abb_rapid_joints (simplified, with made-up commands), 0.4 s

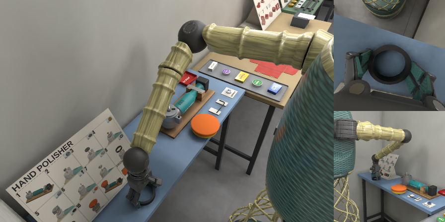R joints 87 -1 60 97 82 60 -79, 542 231 10, 0 0 -100, 0 100 0, 91. Torso joints 805. Base. Camera 162 527 929, 44 -55 -71, -80 -59 -4
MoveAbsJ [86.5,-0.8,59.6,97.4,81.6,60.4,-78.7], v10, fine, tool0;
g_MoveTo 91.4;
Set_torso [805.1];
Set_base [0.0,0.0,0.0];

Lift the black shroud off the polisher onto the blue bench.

g_MoveTo 111.5;
